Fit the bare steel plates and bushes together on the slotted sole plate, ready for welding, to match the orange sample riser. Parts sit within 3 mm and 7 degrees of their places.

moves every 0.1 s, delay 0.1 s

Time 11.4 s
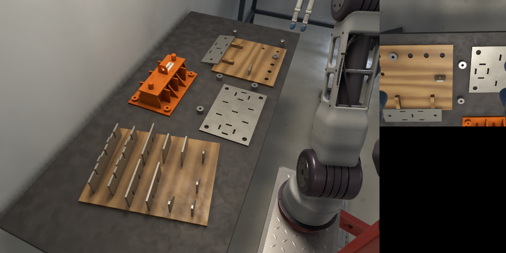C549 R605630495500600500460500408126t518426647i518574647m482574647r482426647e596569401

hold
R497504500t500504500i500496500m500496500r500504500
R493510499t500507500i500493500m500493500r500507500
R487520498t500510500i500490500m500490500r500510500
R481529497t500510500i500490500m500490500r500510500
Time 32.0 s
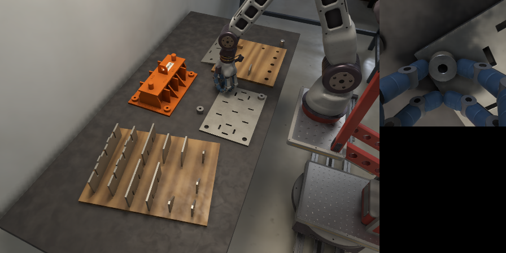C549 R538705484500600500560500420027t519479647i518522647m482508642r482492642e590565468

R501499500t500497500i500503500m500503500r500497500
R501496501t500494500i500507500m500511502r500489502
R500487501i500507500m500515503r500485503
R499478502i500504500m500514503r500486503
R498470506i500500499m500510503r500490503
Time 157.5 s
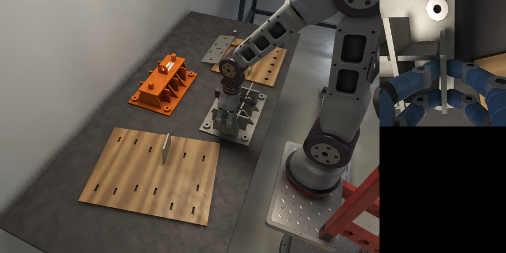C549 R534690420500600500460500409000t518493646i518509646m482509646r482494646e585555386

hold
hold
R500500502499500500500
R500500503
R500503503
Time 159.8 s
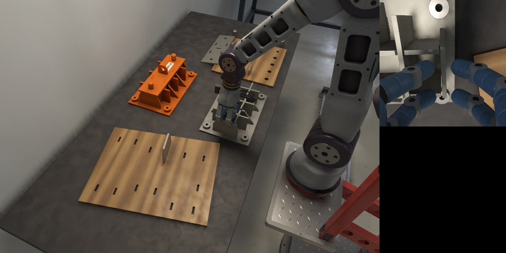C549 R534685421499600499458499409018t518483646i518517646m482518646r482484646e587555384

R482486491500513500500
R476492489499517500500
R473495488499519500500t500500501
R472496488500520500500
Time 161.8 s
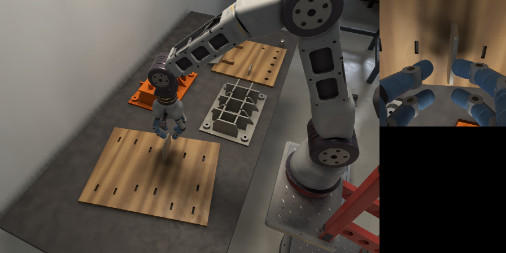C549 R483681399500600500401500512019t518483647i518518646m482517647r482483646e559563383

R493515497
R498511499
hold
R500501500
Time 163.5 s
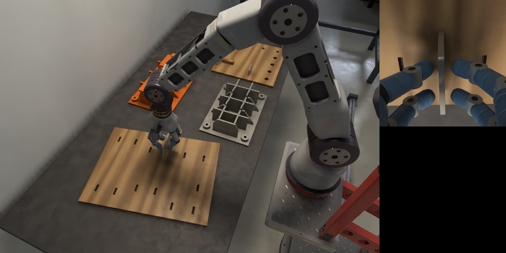C549 R480692398500600500402500520015t518485647i518516646m482515647r482484646e550568384

Rt500506500i500496500m500494500r500505500
Rt500505500i500496500m500494500r500505500
Rt500506499i500496500m500494499r500505500
Rt500500499i500495500m500499499r500505500
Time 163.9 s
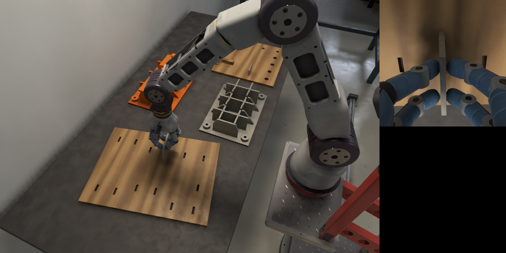C549 R480693398500600500402500520005t518491647i518512646m482510648r482489647e549568384

Rt500502499i500499500m500497499r500501500
Rt500511495i500487494m500484493r500513494
Rt500520490i500476486m500473485r500524486
Rt500524486i500468480m500466478r500532479
Ri500469481m500467479r500531480
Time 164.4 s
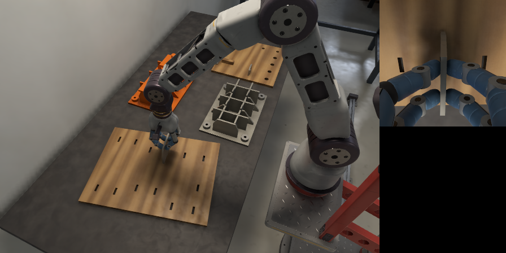C549 R480693398500600500402500520001t518493646i518510646m482508647r482491646e549568384

R500498500t500522487
R500496500
R500489500
R502480502
R508469507500497500500
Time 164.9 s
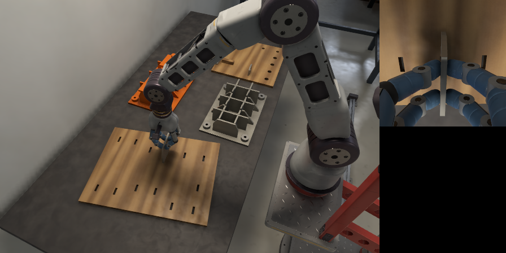C549 R480692398500600500402500520000t518494646i518509646m482507646r482492646e550567384

R515462514500493500500
R524463524500488500500
R531469532500484500500
R537478538500482500500
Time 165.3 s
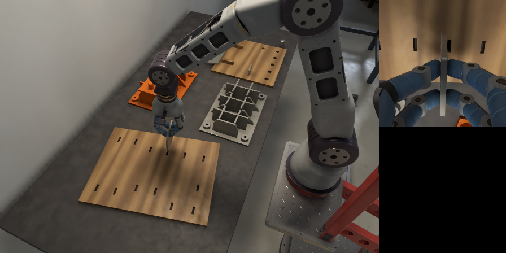C549 R485678403500600500401500511000t518494646i518509646m482507646r482492646e561562384

R540484541500481500500
R542490543500481500500
R543492543500480500500
R542493542501480499500
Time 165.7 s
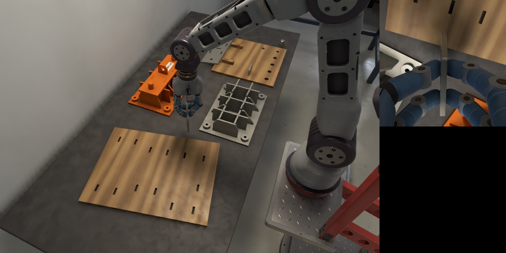C549 R501672419499600499401499485000t518494646i518509646m482507646r482492646e574558386

R541492541501480499500
R540492542501480499500
R541492544500480500500
R540493544500480500500
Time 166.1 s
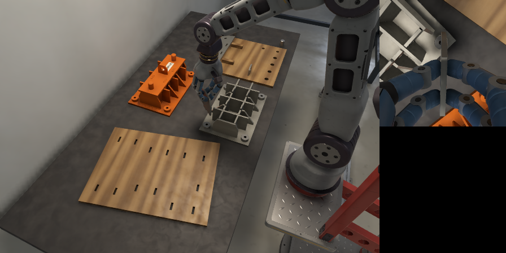C549 R517669435499600499409499459000t518494646i518509646m482507646r482492646e583556388

R540492544501480500500
R540492544501480499500
R541491544501480499500
R542493544501480499500
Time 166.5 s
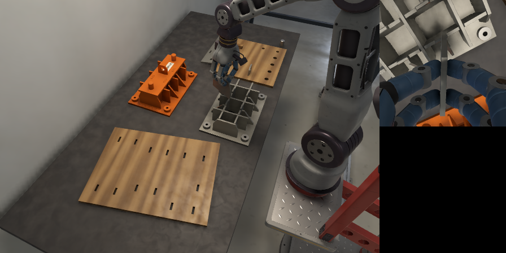C549 R534666453499600499424498435000t518494646i518509646m482507646r482492646e588556391

R542494543501480500500
R542497542500480500500
R540500539500481499500
R533507532501484499500
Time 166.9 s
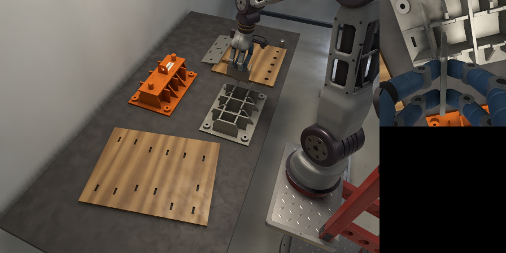C549 R551664470498600499444498417000t518494646i518509646m482507646r482492646e590556397

R524515523501488499500
R513527513
R506538505
R501545501
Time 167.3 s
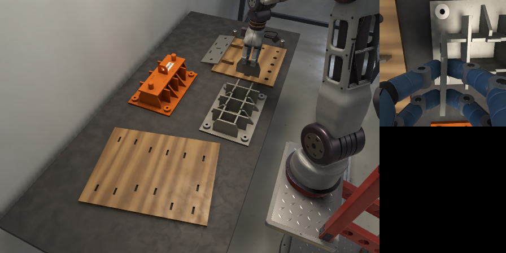C549 R561670480499600499459499409000t518494646i518509646m482507646r482492646e591558405

R500545500
R499536500
R500524499t500521488i500469480m500468480
R500511500
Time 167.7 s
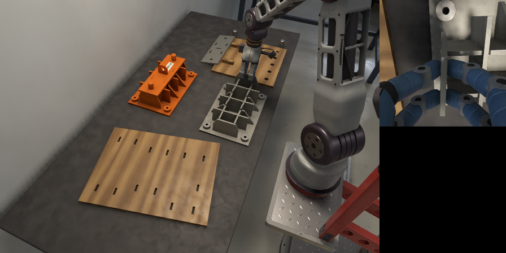C549 R561687480500600499459499409000t518494646i518509646m482507646r482492646e587562414

R500504500
hold
R500499500500499500500
hold
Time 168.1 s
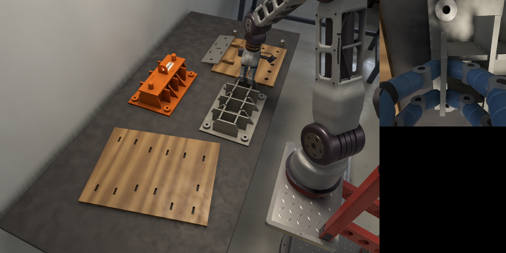C549 R561690480500600499459499409000t518494646i518509646m482507646r482492646e586563416

hold
hold
R499500499500498500500
R498500498501497500500
R498503498501497500500
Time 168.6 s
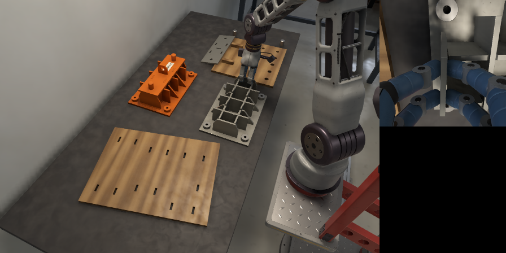C549 R561690480500600499461499408000t518494646i518509646m482507646r482492646e586563416

R499505499
R500508500
R500508500
hold
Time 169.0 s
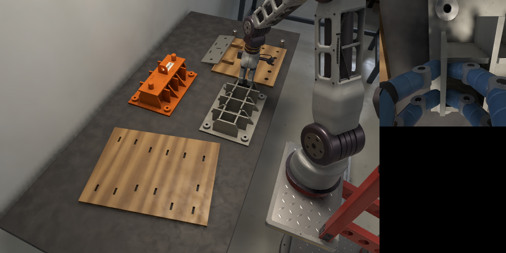C549 R561692480500600500463500407000t519493646i518509646m482507646r482492646e586564417

hold
R499501500t500516491i500476486m500475486r500524486
Rt500506497i500491496m500491496r500509496
R499500500t500499500i500500501m500500501r500500501
Ri500501500m500501500r500499500
R500499500
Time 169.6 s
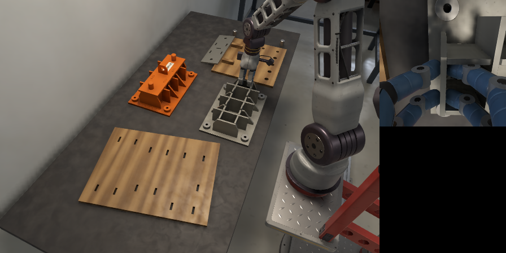C549 R561693480500600500463500407003t519492646i518510646m482509647r482490647e585564417

R500498501t500500499i500501499m500500499r500500499
R500493500t500498499i500502499m500502499r500498499
R500487500t500492500i500507500m500508500r500493500
R500480500t500492500i500508500r500493500
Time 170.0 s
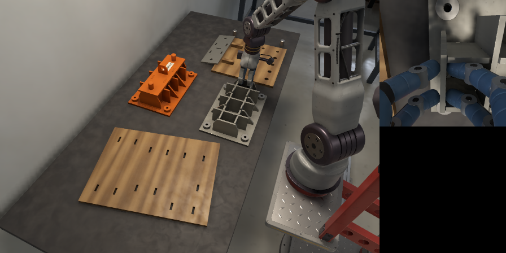C549 R561692480500600500463500407007t519490646i518512645m482510646r482488646e586564417

R500477501t500495501i500506501r500495501
R500479500i500502501m500502500r500499501
R501485500i500499501
R501492500i500498500
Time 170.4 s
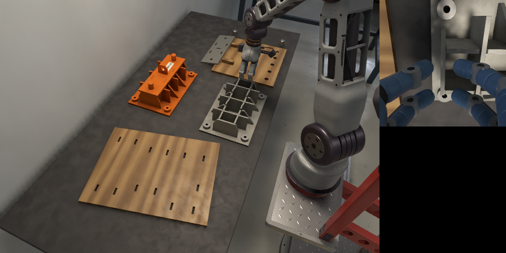C549 R561683480500600500463500407020t519483647i518519647m482517647r482482647e588561412

hold
hold
B500499500
B500496500
B500489500
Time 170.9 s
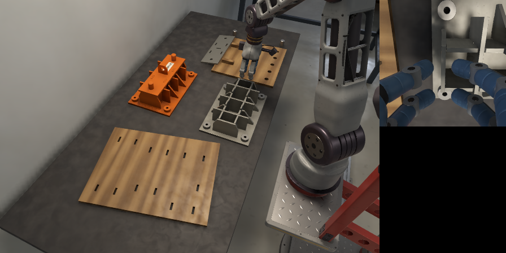C549 R561682480500600500463500407018t519483647i518517646m482517647r482483647e588561411

B500480500
B500471500
B500464499
B499456499
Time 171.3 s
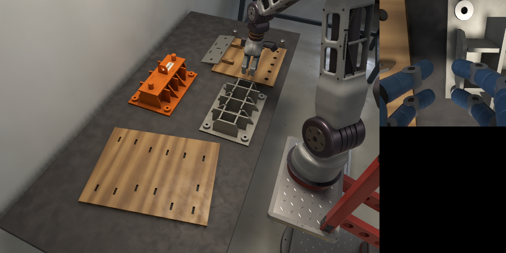C549 R564682488500600500463500407018t519483647i518517646m482517647r482483647e591561417

B499449499
B500443500
B500438500
B500433500
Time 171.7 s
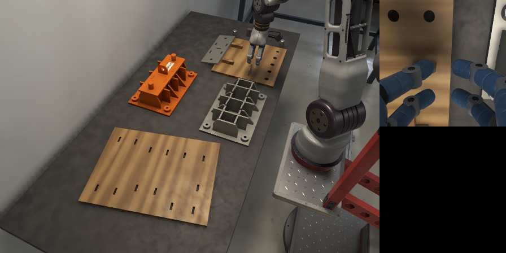C549 R573682507500600500463500407018t519483647i518517646m482517647r482483647e599561435

B500429499
B500426499
R500499500 B499424499
B499422499
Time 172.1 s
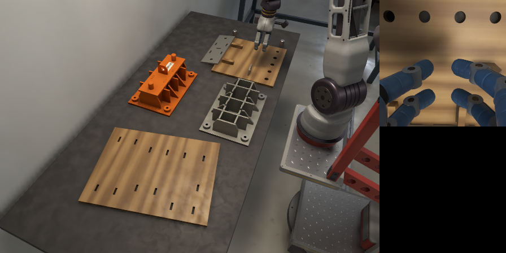C549 R585682533500600500463500407018t519483647i518517646m482517647r482483647e610561460

B500422499
B501422499
B500424500
B499427500
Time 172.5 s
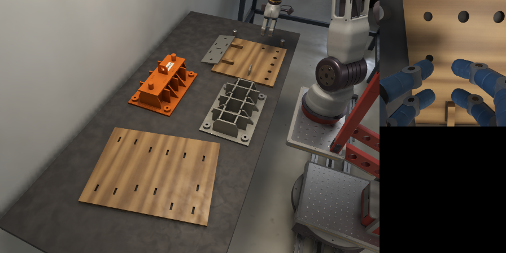C549 R598682562500600500463500407018t519483647i518517646m482517647r482483647e623561489

B500431499
B500435499
B500440499
B500445500
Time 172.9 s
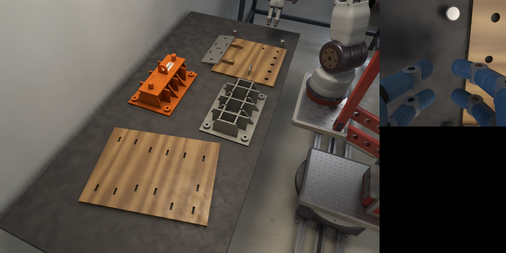C549 R609682587500600500462500407018t519483647i518517646m482517647r482483647e635561515

B500452500
B500459500
B500468499
B500475499
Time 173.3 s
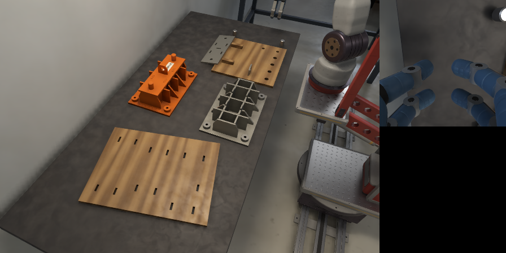C549 R617682604500600500462500407018t519483647i518517646m482517647r482483647e643561533

B500484500
B500492500
hold
hold
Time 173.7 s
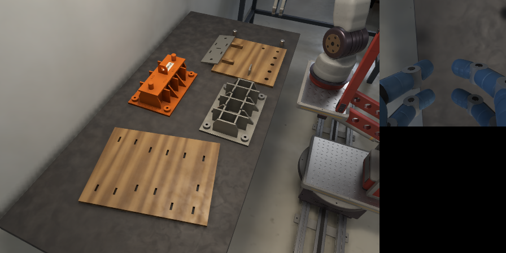C549 R619682610500600500462500407018t519483647i518517646m482517647r482483647e646561540

hold
hold
R492501498501501501500t500499500r500499500
R482502496503503502500t500496500i500504500m500504500r500496500
R469504493505506503500t500492500i500507500m500508500r500492500
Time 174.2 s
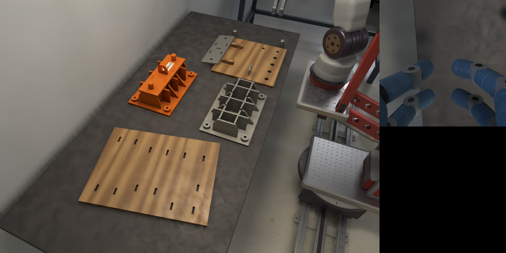C549 R618682609499600500462500408018t519483647i518517646m482517647r482483647e646561540

R459505491506507504500t500490500i500510500m500510500r500490500
R450507489507508505500t500489500i500511500m500511500r500489500
R446508488508509506500t500489500i500512500m500512500r500488500
R445508489509510506500t500489500i500512500m500512500r500488500
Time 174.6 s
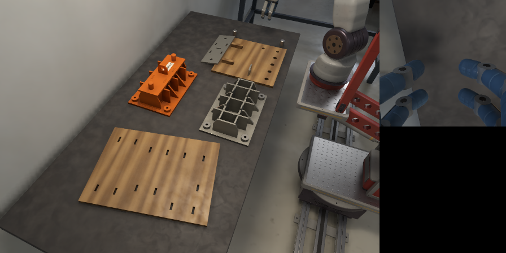C549 R603684606495600508454505412039t519472647i518527646m482527647r482473647e641561538

R445508490509510506500t500489500i500512500m500512500r500488500
R445509490509510506500t500489500i500512500m500512500r500488500
R444510489509510505500t500492500i500509500m500509500
R445511489509510505500
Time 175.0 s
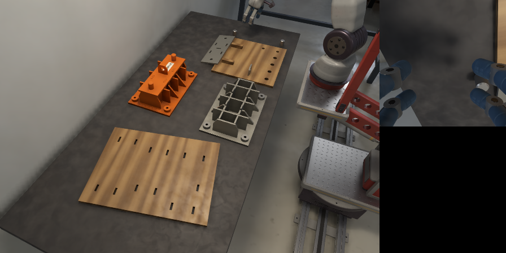C549 R581687603490597522441512420067t519458647i518541647m482541647r482459647e632562536

R448512490509509504500
R456514491508508504500
R465515493506506503500
R479517496504504502500
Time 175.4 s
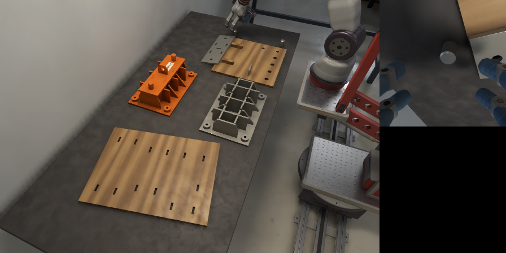C549 R560692599489593535431518430076t519454647i518546647m482546647r482454647e619567535

R490516498
R498511500
R500504500
hold
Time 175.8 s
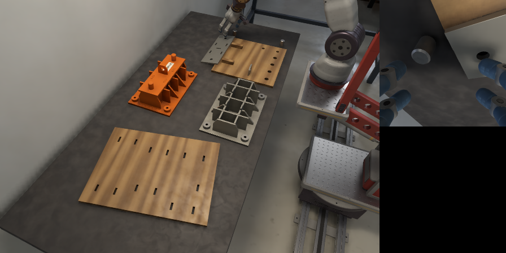C549 R555698598489592538428519433076t519454647i518546647m482546647r482454647e613570537

hold
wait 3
R500500499
hold
hold
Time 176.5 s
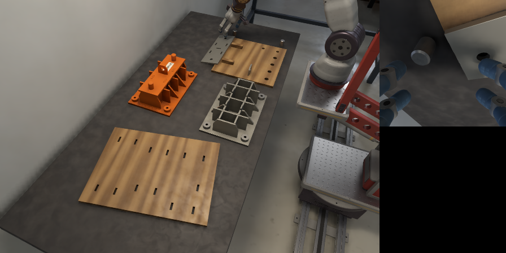C549 R555698598488592538428519433076t519454647i518546647m482546647r482454647e613570537

hold
R500505501
R501509502500501501500
R501511502
R501508501
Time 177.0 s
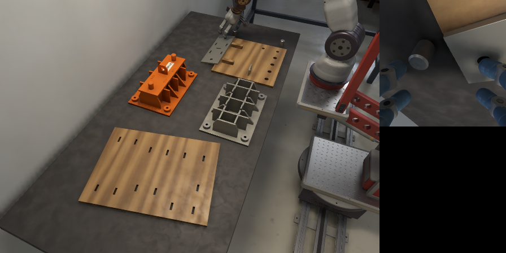C549 R555701598488592538428519433076t519454647i518546647m482546647r482454647e612571538

R500506500
R499504500
R496503502
R491503505
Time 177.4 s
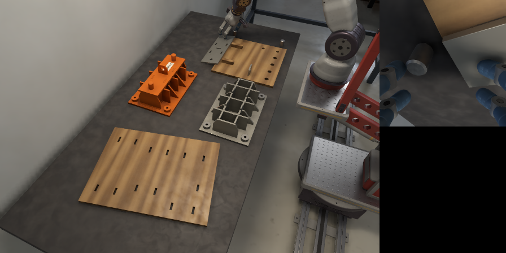C549 R555702598488592538428518433074t519454647i518544646m482546647r482454647e611572539

R485503508i500504501
R480503508
R474502509i500505501
R469502510
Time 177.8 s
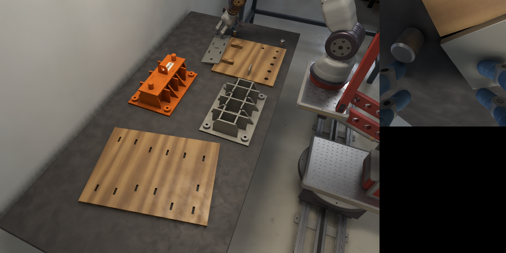C549 R549703601488592538428518433074t519454647i518544646m482546647r482454647e608574540

R466502508
R465503505i500504500
R464503500
R464502495
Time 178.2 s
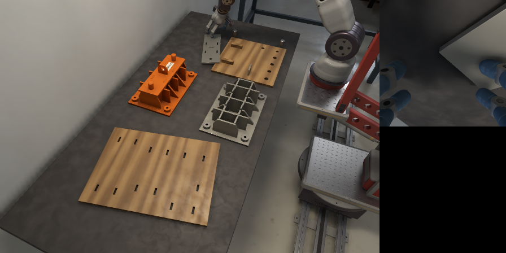C549 R536703603488592538428518433076t519454647i518546647m482546647r482454647e602580542

R465502490
R468502488
R470502484
R470501481i500507500
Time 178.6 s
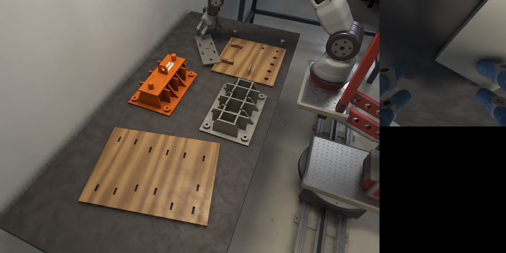C549 R523703600488592538428518433074t519454647i518543647m482546647r482454647e595585541

R471501478i500508500
R473501476i500509500
R477501473i500510500
R480501470
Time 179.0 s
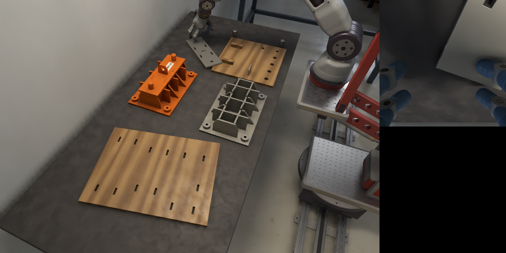C549 R512703592488592538428518434074t519454647i518544647m482546647r482454647e589588537

R483501468i500510499
R486502469i500510499
R489502471
R492502474i500507499
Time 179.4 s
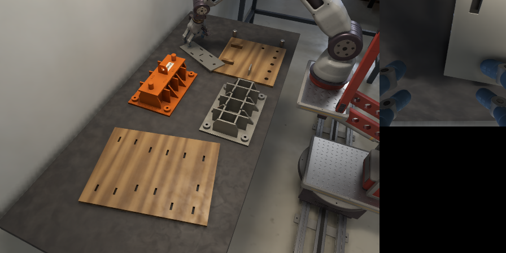C549 R506703580488591539427518434078t519454647i518548647m482546647r482454647e585590531

R495502478i500506499
R497501482i500504499
R498499489
R499495495i500502500
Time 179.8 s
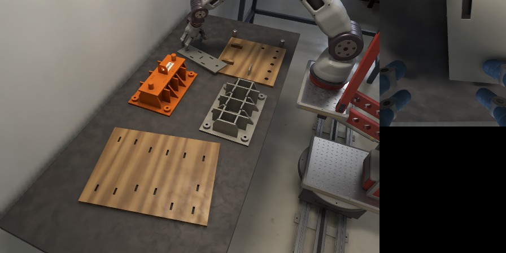C549 R504703573488591539427518434081t519454647i518550646m482546647r482454647e584590527

R500486498i500501500
R500479498i500499500
R499483499i500496501
hold
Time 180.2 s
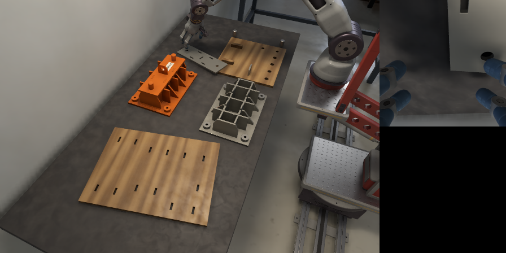C549 R503697572488591538428518433081t519454647i518551646m482546647r482454647e585587525

Ri500496501
Ri500498500
hold
R500495500
R500485500
